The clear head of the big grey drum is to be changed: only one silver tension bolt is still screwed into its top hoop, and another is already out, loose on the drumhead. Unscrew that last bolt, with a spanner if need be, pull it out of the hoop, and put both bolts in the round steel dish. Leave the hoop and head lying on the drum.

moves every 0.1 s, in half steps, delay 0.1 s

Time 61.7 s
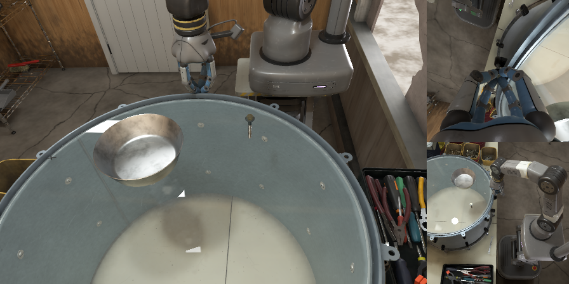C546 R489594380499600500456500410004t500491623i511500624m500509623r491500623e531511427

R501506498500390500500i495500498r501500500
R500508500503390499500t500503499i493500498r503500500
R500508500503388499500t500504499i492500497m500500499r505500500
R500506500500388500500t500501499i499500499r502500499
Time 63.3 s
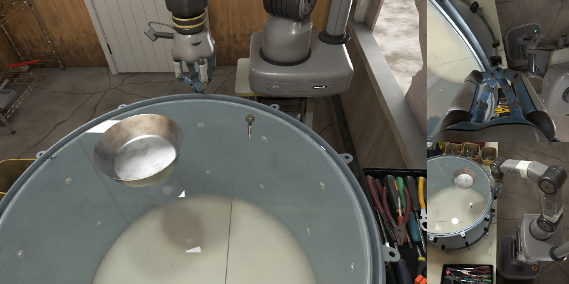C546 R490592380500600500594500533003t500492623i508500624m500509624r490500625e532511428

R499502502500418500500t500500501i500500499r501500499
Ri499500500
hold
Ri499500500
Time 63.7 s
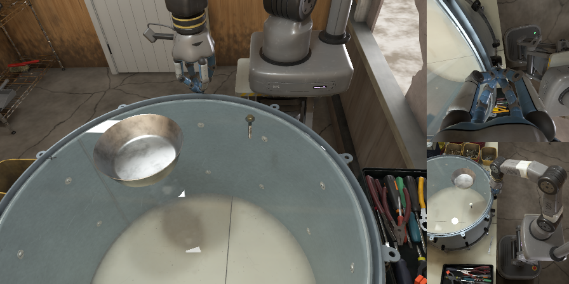C546 R489593380500600500588500547004t500492624i509500623m500509623r491500624e532511428

R499498502500522500500t500500499
R499496502500564500500
R498496504500594500500
R499496502500604500500
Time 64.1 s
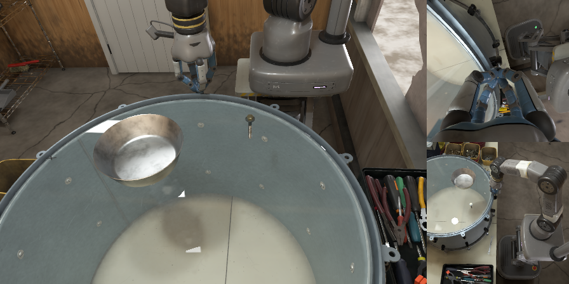C546 R489593380500600500596500526004t500492623i509500624m500509623r491500624e532511428

R499498502500608500500
R499498502500608500500
R499498502500606500500
R499498502500606500500
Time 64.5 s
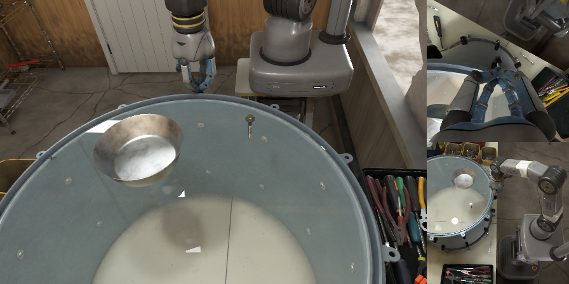C546 R489592380500600500586500448004t500491623i509500624m500509623r491500624e532511428

R501498503500608500500
R501498503500608500500
R499498502500606500500
R499498502500606500500
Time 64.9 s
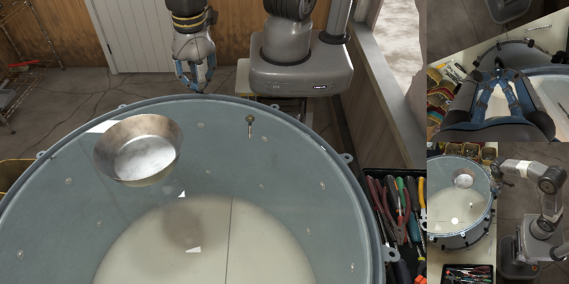C546 R489592380500600501521501402004t500491623i509500624m500509623r491500624e532511428

R499500502498608499500
R499500502498606499500
R499498502500606500500
R499498502500606500500
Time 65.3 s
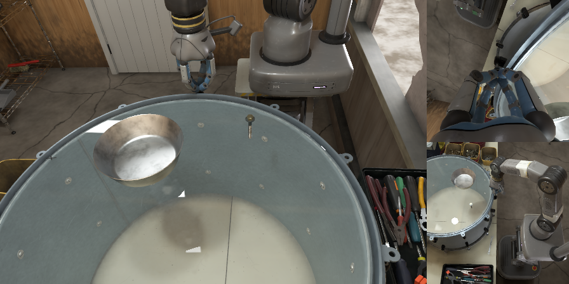C546 R489592380500600500444500417004t500491623i509500624m500509623r491500624e532511428

R500498500500606500500
R499498502500608500500
R501498503500608500500
R501498503500606500500
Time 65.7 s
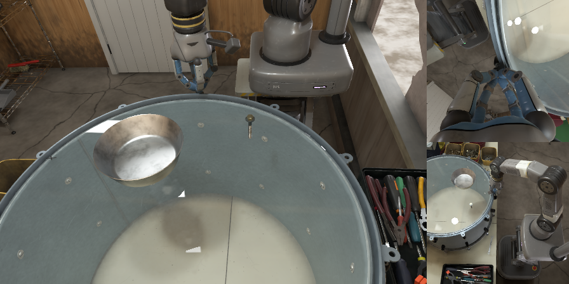C546 R489592380500600500401500484004t500491623i509500624m500509623r491500624e531511427

R499498502500606500500
R499498502500608500500
R499498502500608500500
R499498502499606502500
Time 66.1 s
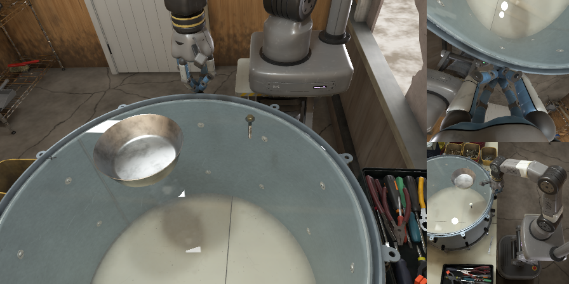C546 R489592380500600500421500561004t500491623i509500624m500509623r491500624e531511427

R499498502499606502500
R501498503500606500500
R499500502500608500500
R500500500500608500500
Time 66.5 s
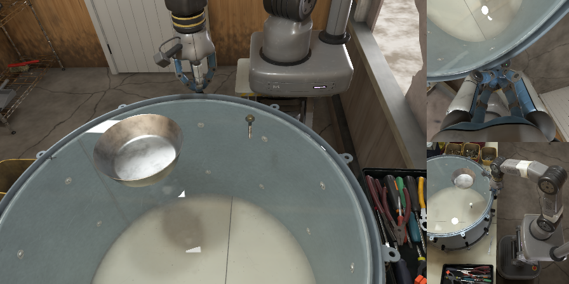C546 R489592380500600500490500600004t500491623i509500624m500509623r491500624e532511428

R500500500500586500500
R499500502500544500500
hold
hold
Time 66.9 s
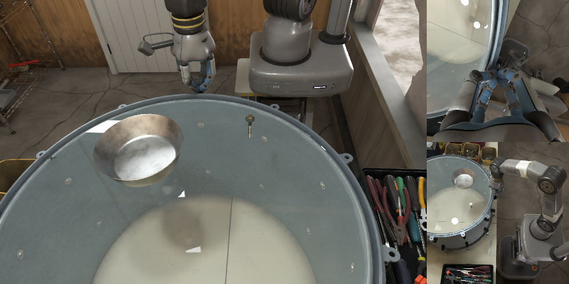C546 R489593380500600500548500588004t500491623i509500624m500509623r491500624e531511427

R501506503
R501514503499492502500
R499510502500454500500
R500508500501412498500m500499500
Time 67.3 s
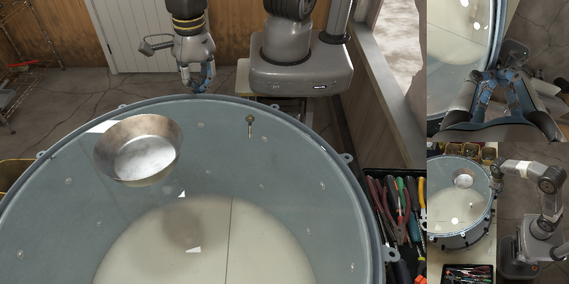C546 R489593380499600500547501588004t500491623i508500623m500509623r491500624e532511427

R500508500501392498500m500499501r502500499
R500508500500388500500t500501501m500498501r503500498
R499506502500388500500i498500499m500497501r504500498
R500506500501388498500m500496500r505500498
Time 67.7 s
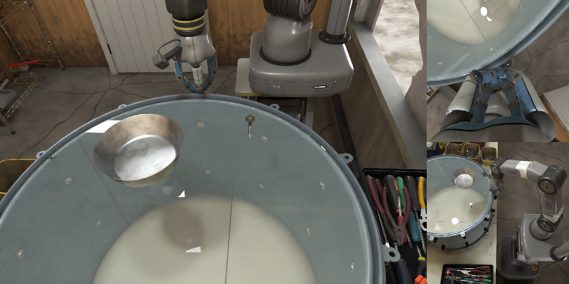C546 R489594380499600500476500597005t500491623i509500624m500510624r491500623e531511427

R500508500501390498500t500502499i497500498m500494497
R499506502500390500500
R500506500500388500500t500501498i499500500m500498497r501500500
R500506500501390498500t500502497
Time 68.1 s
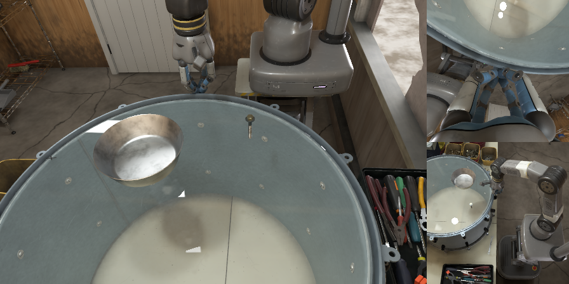C546 R489594380500600500412500547006t500491624i509500623m500510625r491500623e531511427

R498506499501390498500t500503497i498500501m500497497
R498506499500388500500t500504497m500494495r503500499
R500504500500388500500t500505498i497500500m500491495r505500498
R499504502500388500500t500506499m500490495r507500497
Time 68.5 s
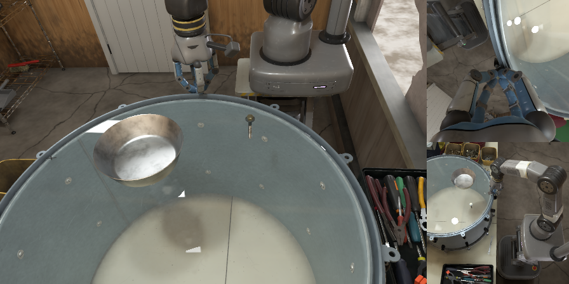C546 R489594380500600500406500466007t500491622i509500624m500511623r489500624e531511427

R499504502502390501500
R499506502502390501500t500501501i499500498m500499502r503500499
R497506501501388498500i500500498m500499502r505500498
R497506501501388498500t500502499i501500498m500498502r507500497
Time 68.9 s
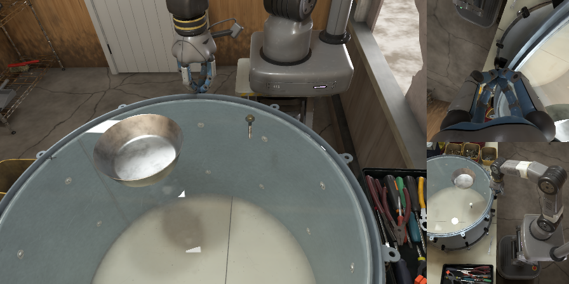C546 R490594380499600500461500408003t500491624i509500624m500508622r489500624e531511427

R498508499502390501500t500503497i499500498m500499502r508500495
R500508500502388501500t500505496i499500500m500501503r509500495
R501510503501388498500t500506495m500504503r506500496
R500510504501390498500
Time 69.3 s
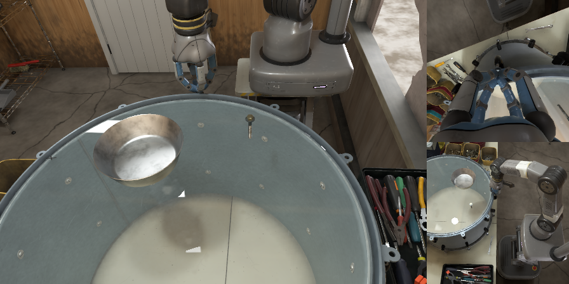C546 R489593380499600500543500410000t500492623i510500623m500505623r492500623e531511427

R500510504502390501500
R499508502502388501500t500497503i497500499m500503498r499500501
R499506502503388499500t500495506i495500499m500505499r498500502
R497506501501388498500i493500498m500502498r498500503
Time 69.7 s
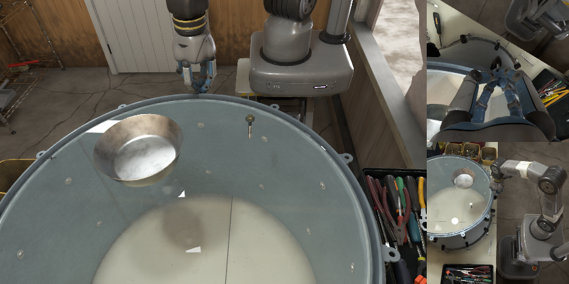C546 R490593380499600500596501471003t500494621i510500624m500510625r492500622e532511427

R497510501501388498500t500493506i492500498m500499499r500500501
R500510500500396500500t500490506m500496499
R500504500500436500500t500486506i497500499r502500499
R500498500501484498500t500484505i499500499m500498500
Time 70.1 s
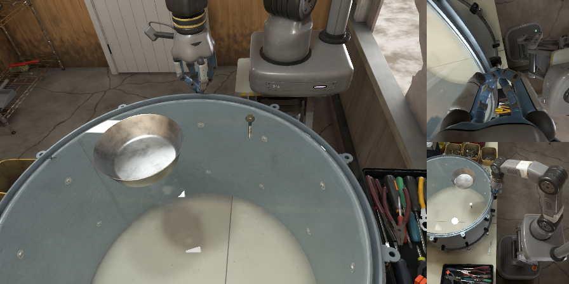C546 R489593380499600500587501549002t500495624i509500625m500511623r490500625e532511428

R498496499501542498500t500483502
R498496499500586500500t500495498i500500499r501500499
R499496502500604500500t500507496
R501496503500610500500t500511497
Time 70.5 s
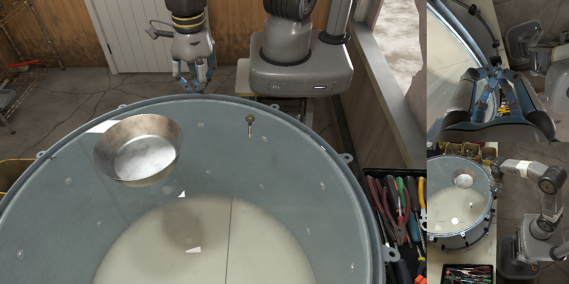C546 R489592380500600500596500527016t500480626i508500624m500509623r491500624e532511428

R499498502500610500500t500509498
R499498502500610500500
R499498502500610500500
R499498502500608500500
